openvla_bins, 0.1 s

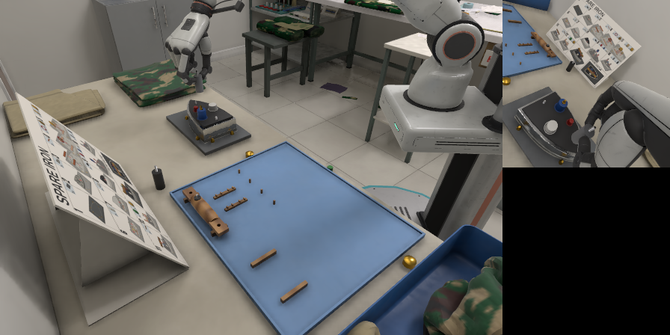R -168 -266 1015, 4 79 61, -56 52 -64, 9, tips 24 45 154, 26 86 156, 9 64 89, -15 61 79, -31 60 72. Base. Camera 551, -2 -79 -61

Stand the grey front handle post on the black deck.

126 134 132 128 128 128 0 128 128 128 128 128 128 128 128 128 128 128 128 128 128 128 128 128 128
